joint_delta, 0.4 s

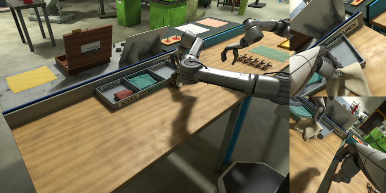R joints 77 64 -55 125 -116 90 -105, 531 -151 145, 2 0 -100, 100 1 2, 50, tips 13 18 134, 25 84 135, 7 84 136, -11 85 132. L joints 80 40 -67 88 64 -82 66, 753 94 106, -19 -1 -98, -98 -3 19, 2, tips 16 -36 135, 27 -53 135, 5 -56 137, -12 -51 131. Torso joints 654. Base. Camera -64 1094 755, 62 -53 -58, -65 -76 -1

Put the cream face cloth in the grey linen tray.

Rt500500500m500499500r500500500 L500486497464496514482498t504469488i493515493m501510495r500500500 B500500500
